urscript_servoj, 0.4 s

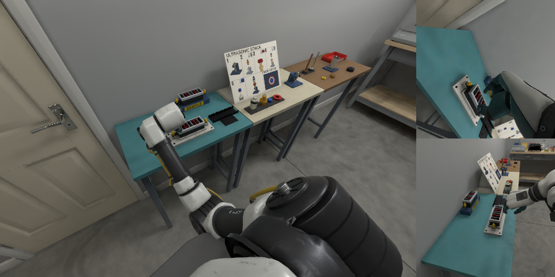R joints 23 -2 105 -22 -82 -21, 535 -302 156, 9 -48 -87, 99 9 6, 16, tips 15 25 124, 15 69 126, 7 43 74, -10 41 66, -22 39 60. Torso joints 430. Base. Head -41 47. Camera 53 -56 653, 51 -45 -73, -66 -75 0
servoj([0.4074, -0.0419, 1.8263, -0.3836, -1.4378, -0.3592])
rq_move(212)
set_thumb([0.015, 0.025, 0.124])
set_index([0.015, 0.069, 0.126])
set_middle([0.007, 0.043, 0.074])
set_ring([-0.010, 0.041, 0.066])
set_little([-0.022, 0.039, 0.060])
set_torso([0.430])
set_base([0.000, 0.000, 0.0000])
set_head([-0.7214, 0.8180])

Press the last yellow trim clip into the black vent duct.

halt
